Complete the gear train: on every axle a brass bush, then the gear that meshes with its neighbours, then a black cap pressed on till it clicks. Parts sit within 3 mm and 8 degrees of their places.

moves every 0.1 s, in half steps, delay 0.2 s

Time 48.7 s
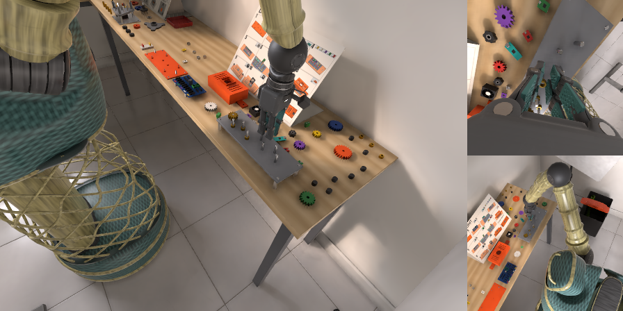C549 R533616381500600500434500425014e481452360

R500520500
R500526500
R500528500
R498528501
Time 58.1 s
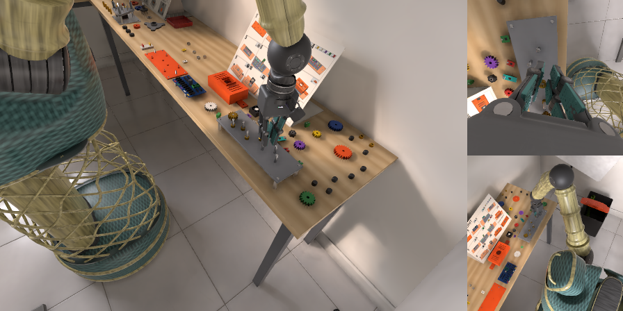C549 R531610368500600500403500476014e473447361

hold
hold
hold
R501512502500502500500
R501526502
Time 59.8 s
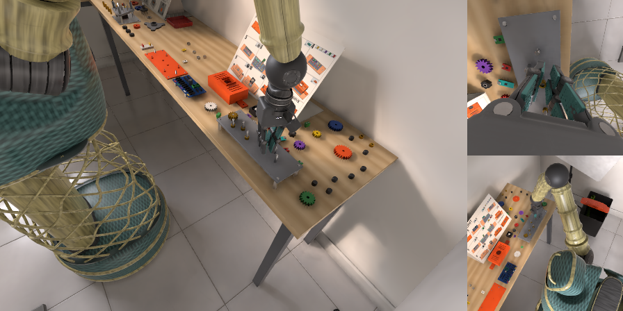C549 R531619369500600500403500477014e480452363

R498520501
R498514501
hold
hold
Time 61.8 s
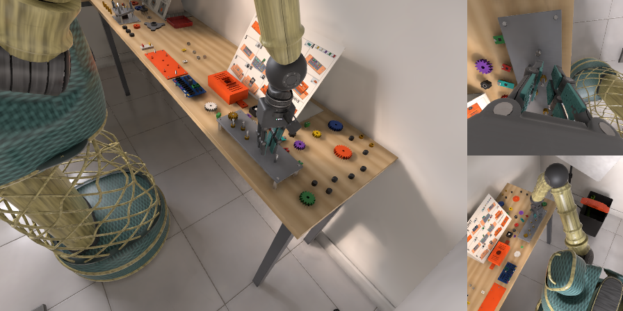C549 R532618369500600500403500477019e480452362

R540498511500486500500
R541500512499484498500
R545502512499482498500
R552504514499478498500
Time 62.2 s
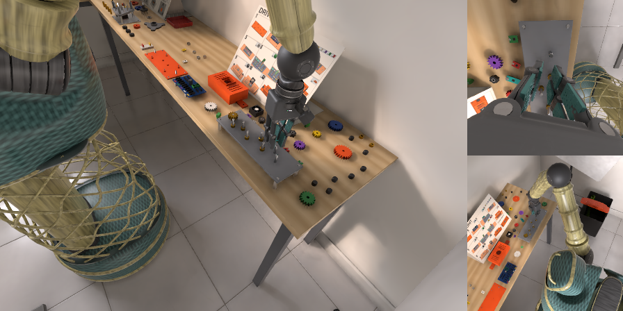C549 R538614370500600500405500468019e480451361

R570508518497472500500
R585510522497468500500
R592512525499464498500e551542485
R591514523499464498500e552544480
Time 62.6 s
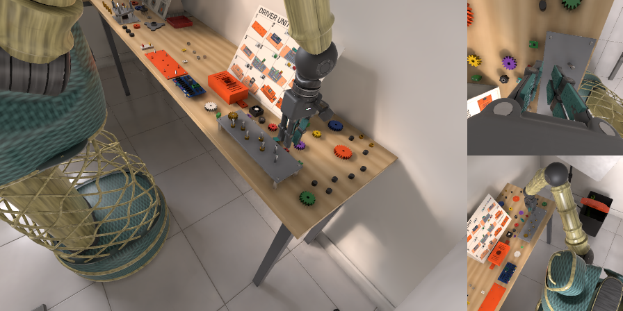C549 R550615373501600498412500452019e486456361

R591514523498464497500
R592514525499464496500
R590514526500464497500
R589512524500464497500
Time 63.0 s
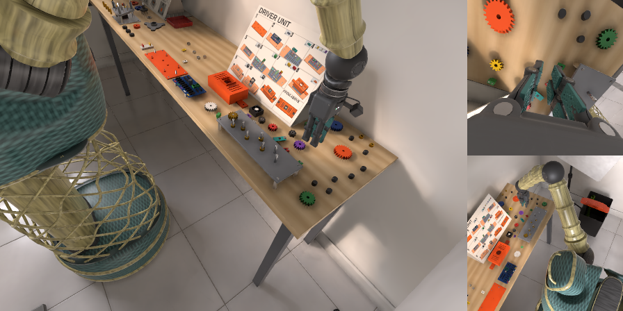C549 R570618379502600497428499430019e498466359

R591512523499464496500
R592514525499464496503e545560487
R590514526499464496500e547564486
R588514523499464496500
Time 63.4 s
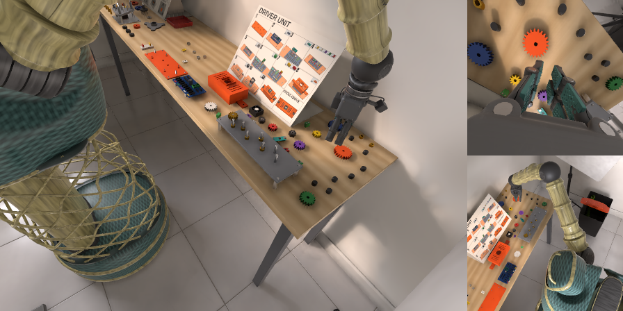C549 R590621384504600497450499413019e508478357

R578512520500468497500
R566512519500474497500
R551510515502478496500
R539508513500482497500
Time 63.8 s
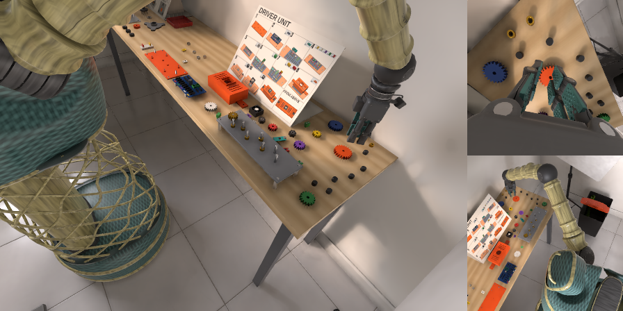C549 R609624389506600498474499403022e518492356

R535508511500484497500
R534512513500486497500
R531516512500486497500
R527518513500486497500
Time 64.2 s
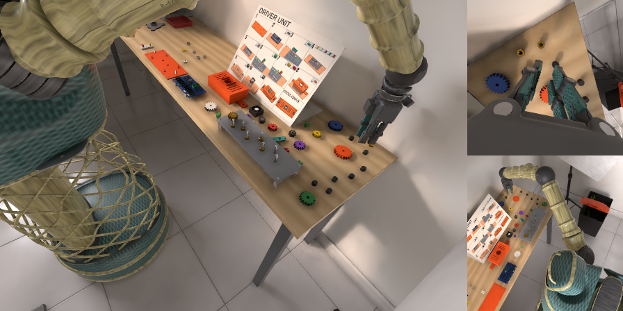C549 R619626392507600499488500401022e523501356

R519518509
R510516507
R504512505
R500508503
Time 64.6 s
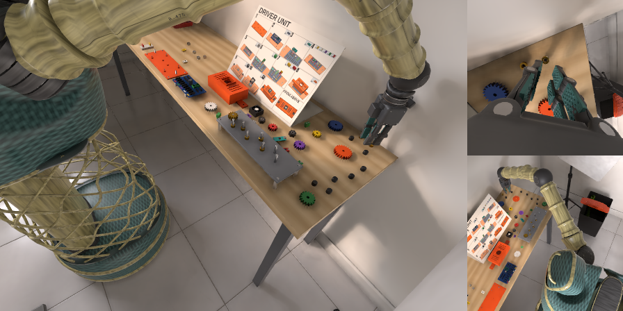C549 R626630394508600499497500400022e526508358

R498504501
hold
hold
hold
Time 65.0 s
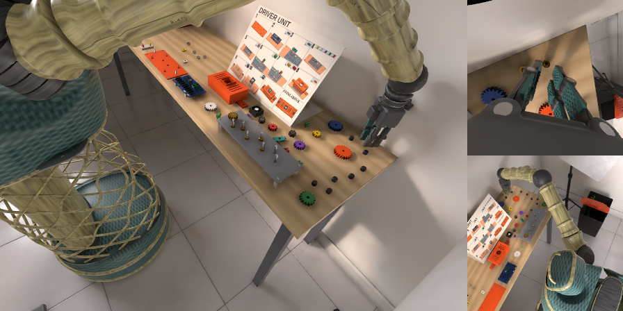C549 R626632394509600500497500400022e527510359

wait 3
R498506504
R496514505
R498516504500498500500
R498512501
hold
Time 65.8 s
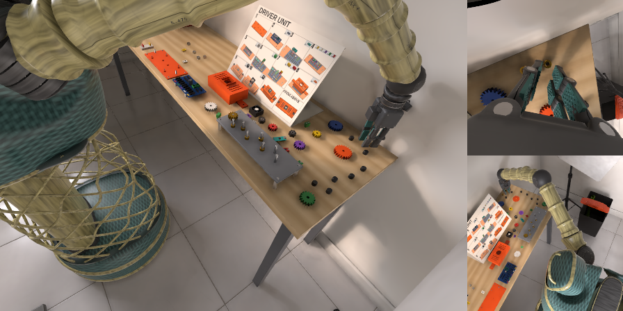C549 R626634395509600500497500400022e527510360

hold
R498498501500500500478
hold
hold
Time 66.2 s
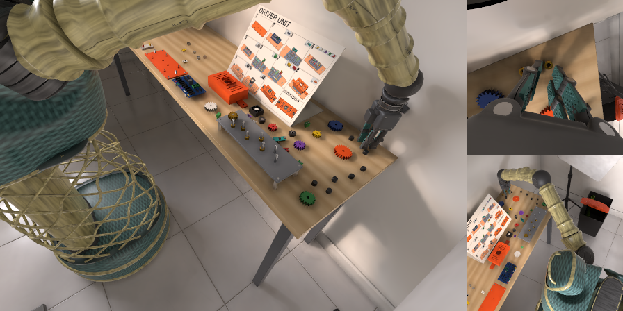C549 R626636395509600500498500400022e527511360

R500498500
hold
hold
R494486499
R490474497e492480486
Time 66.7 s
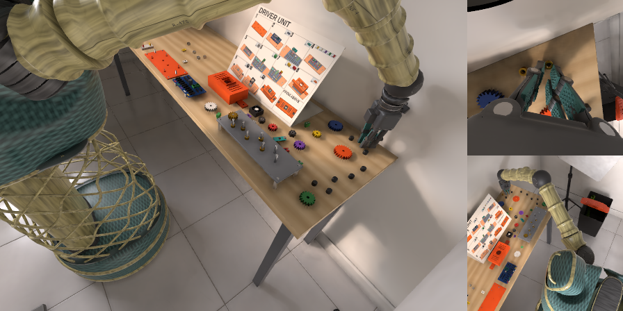C549 R626636395509600500498500400014e527512360

R480472492500502500500
R472478488
R467482489
R466482490
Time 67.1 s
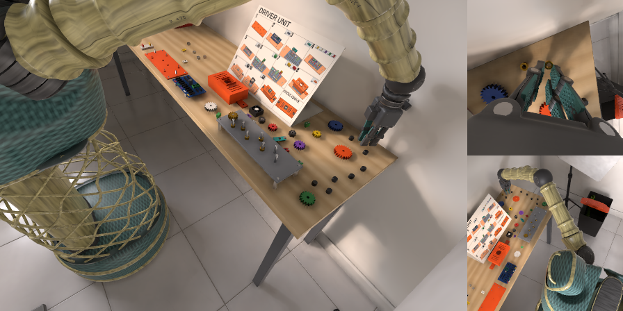C549 R624632394509600500497500400014e526508357

R465484489
R463484487500502500500
R453484482
R436480477498502501500
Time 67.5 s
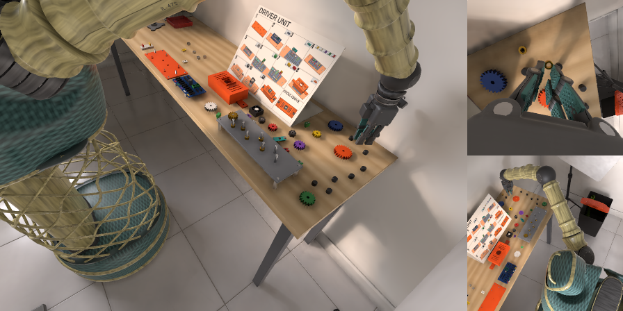C549 R617629392509600500497500400014e522500354

R418476473498502501500e460438472
R407472471e452434468
R405472468498502501500e450434472
R405474468498504501500
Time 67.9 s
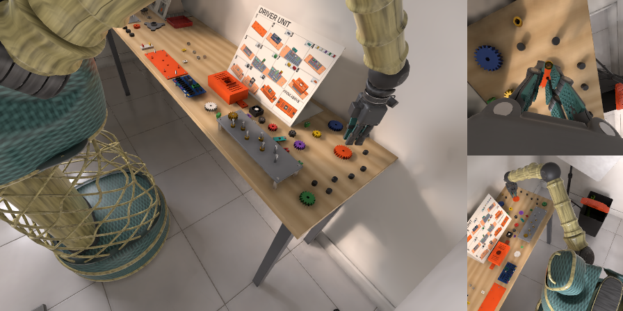C549 R603625387509600500495500400014e515488349

R403474469
R402474467500502503500
R404472466500502503500
R405474468498502501500
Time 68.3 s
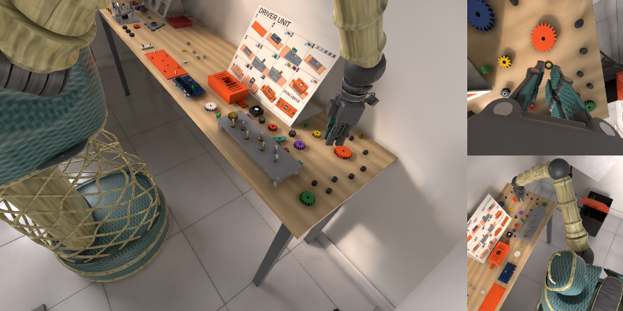C549 R583619380510600500493500400014e504474344

R405474468498504501500e438448483
R404474466
R404474466500502503500
R405478468498502501500
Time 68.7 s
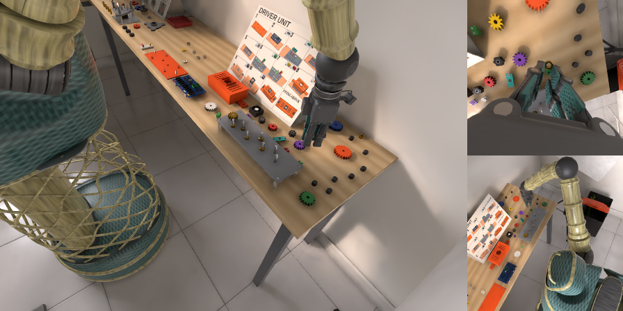C549 R562614372510600499491500400014e490461340

R409484470498502501500
R416492472498502501500
R443508479500502503500e479486498
R473522490e507502503
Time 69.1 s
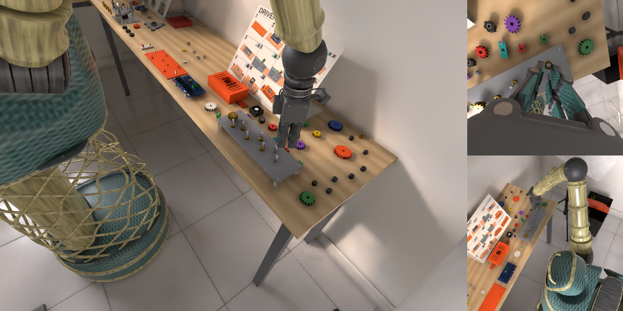C549 R541610365510600499490500401014e476451338

R493522497e515508507
R500514500e510506507
Re505502504
hold
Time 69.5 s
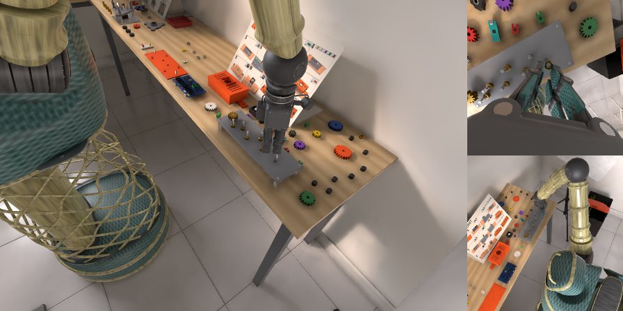C549 R533613362508600499489500401014e475450339

hold
hold
hold
hold
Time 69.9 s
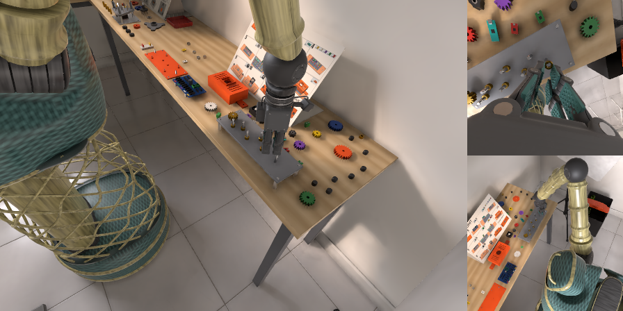C549 R533613362508600499489500401014e476450339

hold
hold
R500506503
R498510504
R498512504499500498500
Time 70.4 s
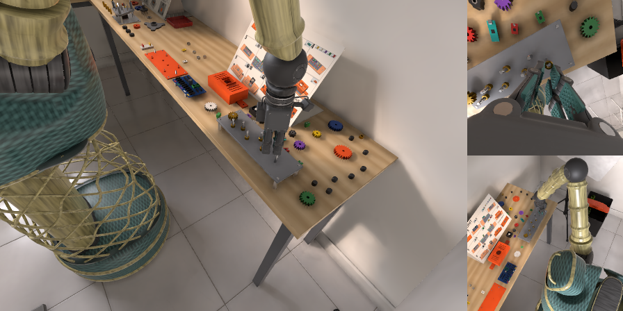C549 R533613362508600499489500401014e476450340

R498508501
hold
hold
R500504500
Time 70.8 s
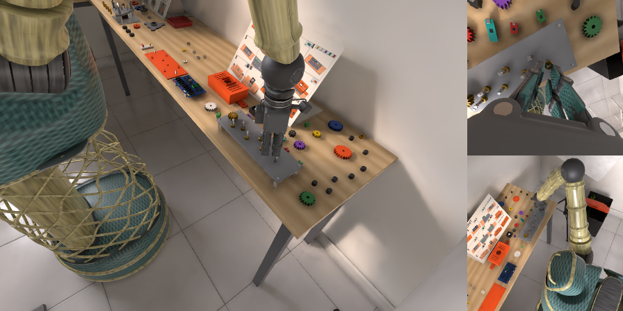C549 R533616363509600499489500401014e477451342

R500512503
R500520503
R498526501
R500528500
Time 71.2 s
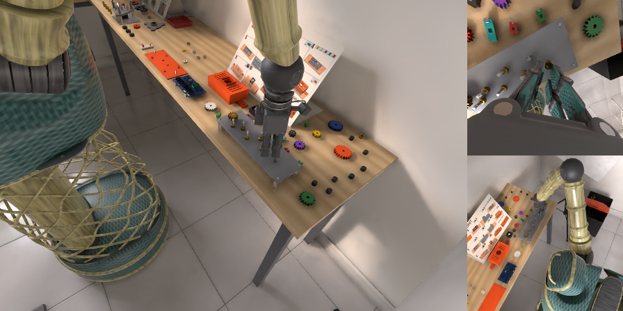C549 R533617363509600498489500401014e479452343

R500528500e524518502
R498522501e518514502
R498514501e512508506
Re505502504
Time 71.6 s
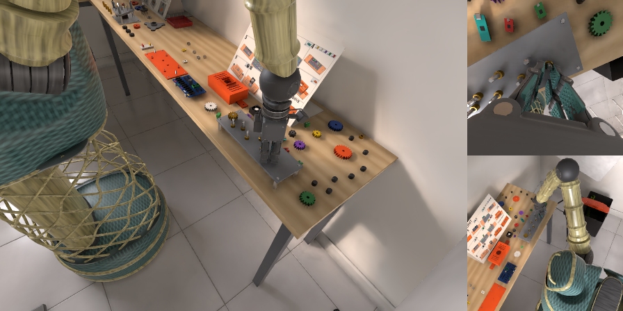C549 R533623363509600499489500401014e484455346

hold
hold
R500502500501500502510
R500502500500500500509
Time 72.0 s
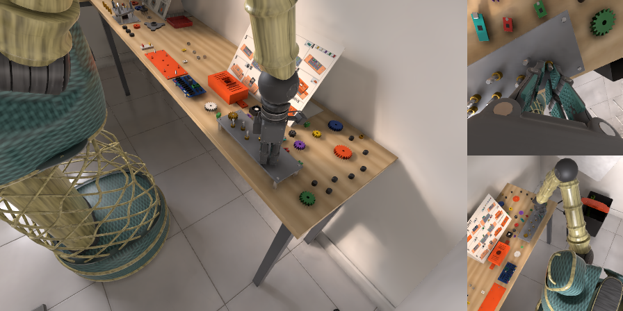C549 R533624363509600499488500401014e485456347

hold
hold
R498498501
hold
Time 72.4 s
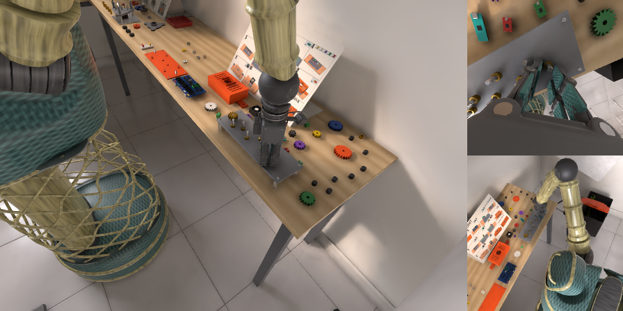C549 R533625363509600499488500401023e485456347

hold
R500480500
R500460500500502500503
R503448493501514502500
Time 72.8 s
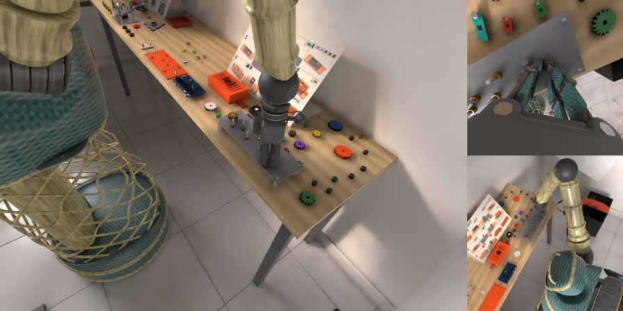C549 R533624363509600499488500401023e485456347

R511448485501528502505
R526470471501546502500
R536494461500562503506
R540508456501568504500
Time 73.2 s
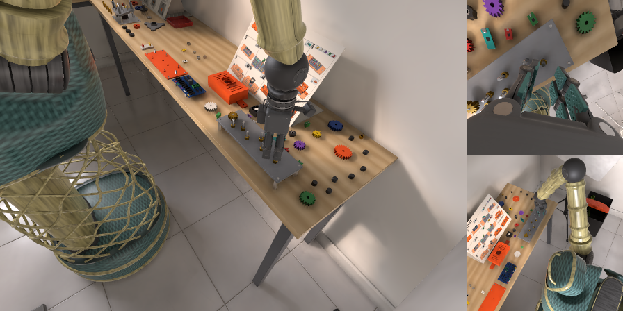C549 R535614360508600498474501404031e477451341

R542510455502568503505
R539512455503568500500
R539514455501568502506e530522508
R538516457501568502500
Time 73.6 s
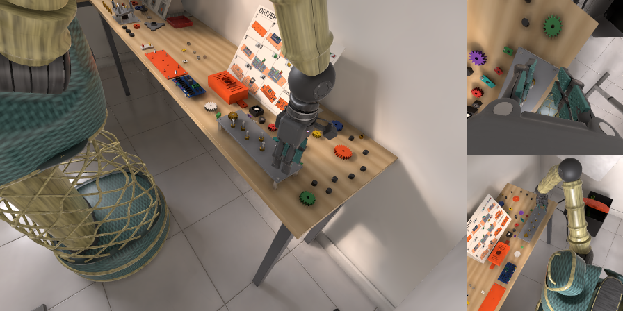C549 R544616350504600497430500429042e481453344

R540518456503568500505
R538522457503568500500
R535526460502568499505
R531532465503568498500
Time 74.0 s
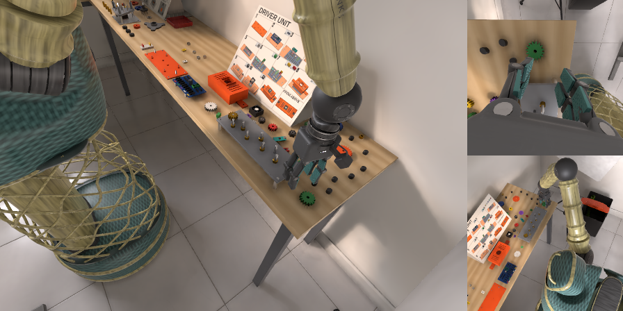C549 R553619341500600497404500474053e488459345

R528538470503564498500e540536501
R516540481502548499500e534534500
R506538491502530499500e527528503
R502524499500514497500e516516501
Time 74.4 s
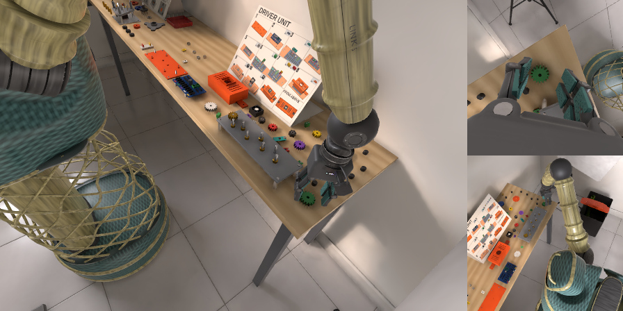C549 R559627333500600500403500522058e497466347

R498510501499504498503
R497502502500500500503
R500500503500498500500
hold
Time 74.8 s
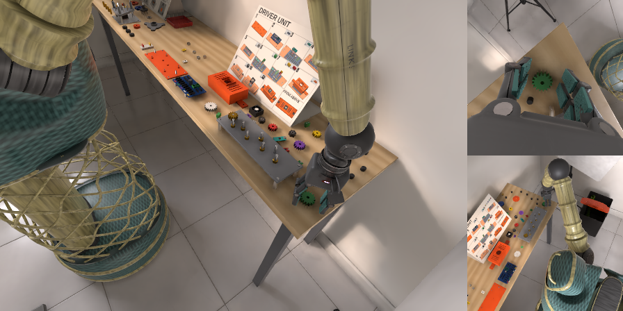C549 R560632333500600500405500532061e501470348

hold
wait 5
R497508500500502500500
R497516500
R498518501500502500500
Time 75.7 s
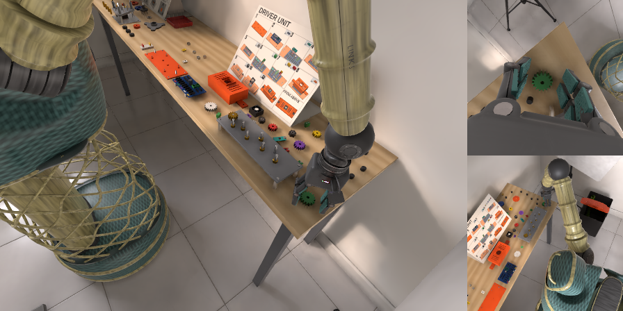C549 R560632333500600500405500531061e501470348

R500514500
hold
R498502501
R498500501500500500460
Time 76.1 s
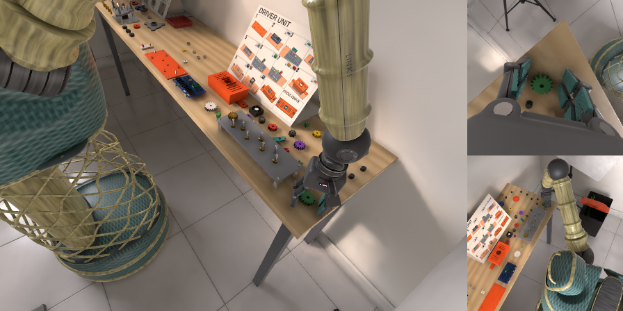C549 R560636333500600500405500533061e503473347

R498498501500500500460
R500498500500500500460
R500498500500500500460
R498498501500500500490
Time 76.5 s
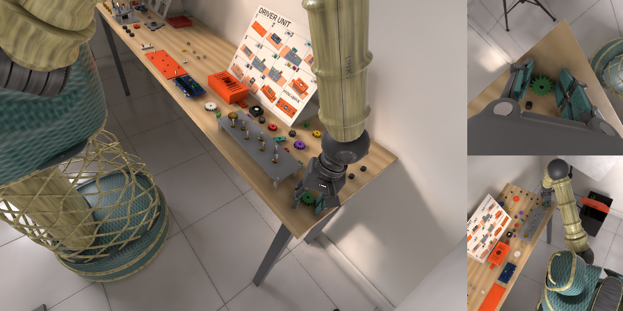C549 R560636333500600500405500533043e503473347

R498498501500500500490
R498500501500500500490
R500500500
hold
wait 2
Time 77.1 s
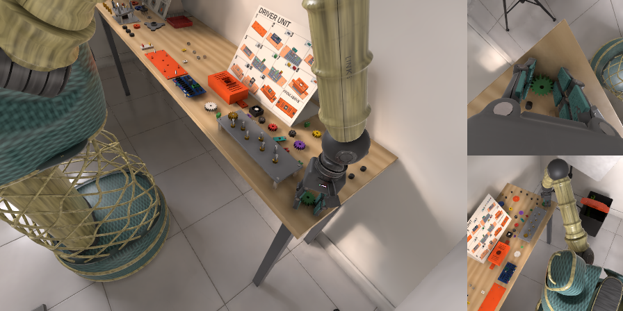C549 R560636333500600500405500533043e503473347

R498480501
R495456504500502500500
R486430515500506500500
R476418528500508500500
R460424544500510500500e439440542
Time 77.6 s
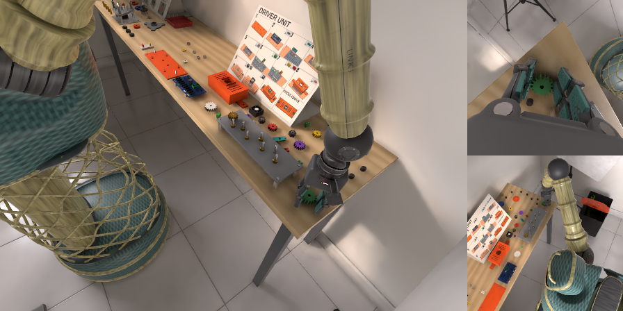C549 R560632333500600500406500533043e501470348

R446440559500510500500e439446549
R437458570498510501500e444454555
R432474576500510503500e449462556
R429484576501510502500
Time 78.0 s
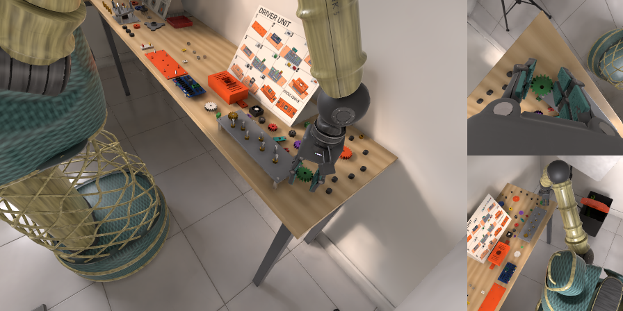C549 R551616341501600500408501540043e488457357

R429488579501510502500
R430490578501510502500
R430492578500508500500
R430492578500508500500
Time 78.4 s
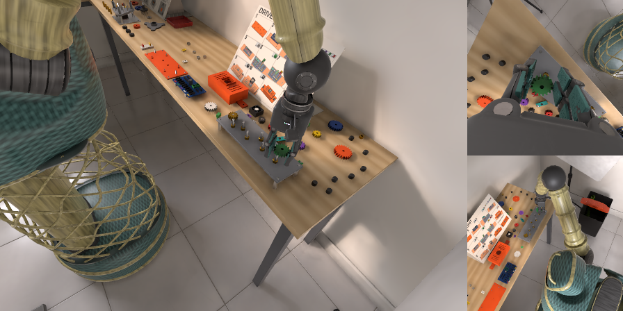C549 R536612358500600500412501547043e477450370

R427490577501510502500e450480546
R429490579503510500500
R432494576503510500500
R433500575501510502500
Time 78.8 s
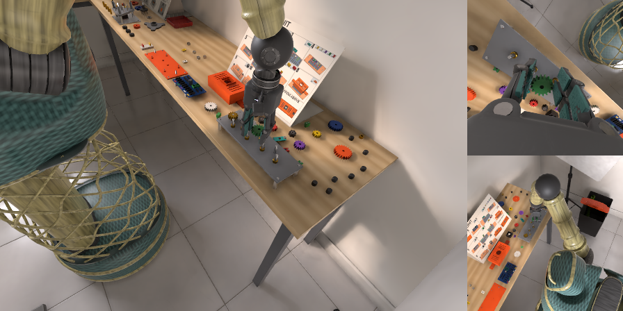C549 R521610375500600499415501553043e466446383

R439506569501508502500
R458518545501506502500
R482526520
R496522505
